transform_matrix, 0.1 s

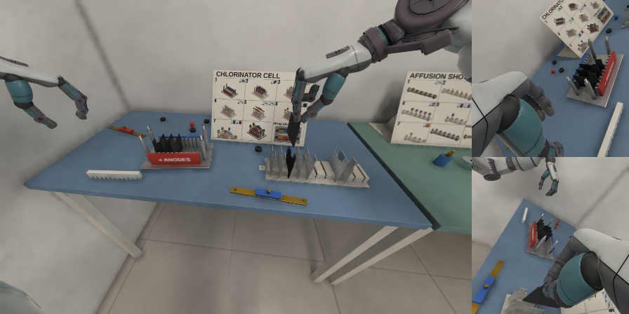R 682 11 233, 0 13 -99, -3 99 13, 0, tips 21 51 152, 26 66 155, 9 56 78. L 470 661 207, 0 0 -100, -97 26 0, 50, tips 22 -23 153, 30 -93 154, 6 -93 154. Camera 256 31 421, 71 28 -65, 37 -93 0
right matrix: -0.999 -0.034 0.000 0.682 -0.033 0.991 0.132 0.011 -0.004 0.132 -0.991 0.233; gripper: 0.000; thumb: 0.021 0.051 0.152; index: 0.026 0.066 0.155; middle: 0.009 0.056 0.078
left matrix: -0.261 -0.965 0.002 0.470 -0.965 0.261 0.000 0.661 -0.001 -0.002 -1.000 0.207; gripper: 0.050; thumb: 0.022 -0.023 0.153; index: 0.030 -0.093 0.154; middle: 0.006 -0.093 0.154

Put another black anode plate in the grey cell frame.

right matrix: -0.999 -0.043 0.007 0.674 -0.042 0.990 0.135 0.056 -0.012 0.134 -0.991 0.234; thumb: 0.026 0.080 0.138; index: 0.031 0.035 0.139
left matrix: -0.261 -0.965 0.002 0.470 -0.965 0.261 -0.001 0.661 0.001 -0.002 -1.000 0.206; thumb: 0.022 -0.022 0.153; index: 0.030 -0.092 0.155
